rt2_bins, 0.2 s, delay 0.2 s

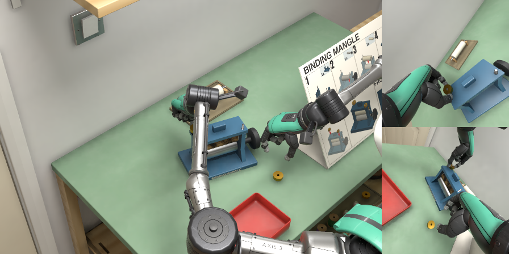R 454 23 923, 0 0 -100, 96 29 0, 26, tips 15 18 125, 16 75 126, 6 44 74, -10 40 66, -21 39 59. L 641 139 954, 0 0 -100, -89 45 0, 13, tips 15 -26 124, 15 -65 126, 7 -43 74, -10 -40 66, -21 -39 60. Base. Camera -108 850 1967, 52 -49 -70, -68 -74 1

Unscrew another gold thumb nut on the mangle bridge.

0 128 128 128 128 128 128 186 128 128 128 128 128 128 128 128 128 128 128 128 128 128 128 128 128 128 128 128 128 255 128 126 127 128 130 128 128 128 126 128 128 126 129 128 127 128 128 128
